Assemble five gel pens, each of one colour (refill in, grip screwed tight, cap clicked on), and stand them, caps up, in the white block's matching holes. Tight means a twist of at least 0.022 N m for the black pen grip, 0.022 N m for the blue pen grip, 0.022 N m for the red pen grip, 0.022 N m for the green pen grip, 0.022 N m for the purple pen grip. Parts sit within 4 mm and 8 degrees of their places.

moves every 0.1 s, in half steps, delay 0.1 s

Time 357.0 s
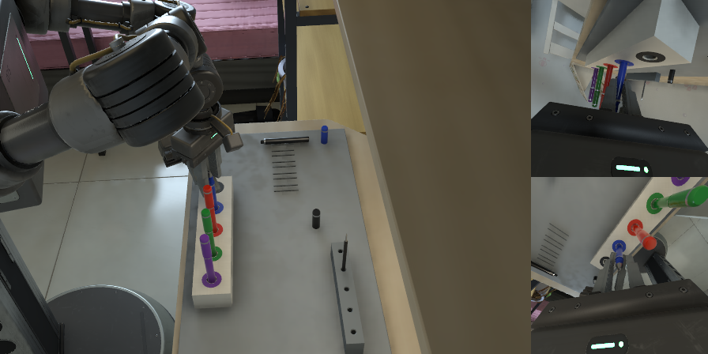C544 R468681433499600500451500413024e465589375 L468689433539548422589500545011e439666550

R500498500501368498500e496494503
R500500500500368500500
R500500500498368499500
R500500500500368500500e496494503
R500500500500368500500
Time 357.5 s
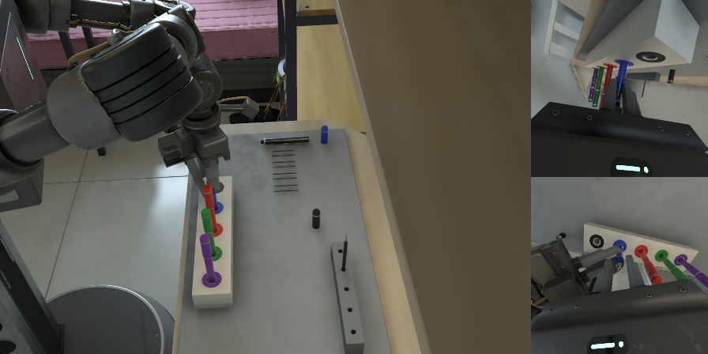C544 R468680433500600500556500417024e465587376 L468689433540548422589500545011e439666550

R500500500500368500500
R498500499500370500500e497494501
R500500500500370500500
R500500500500368500500
R500500500500368500500e497494501
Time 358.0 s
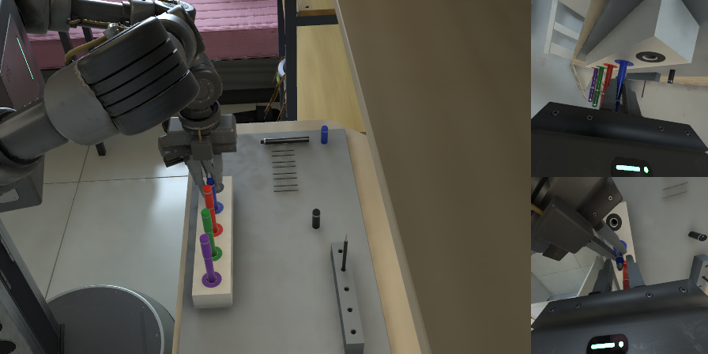C544 R468680433500600500599500513024e464586377 L468689433540548422589500545011e439666550

R500500500500368500500
R500498500500370500500
R500498500500370500500e496494500
R500500500500378500500
R500500500500408500500
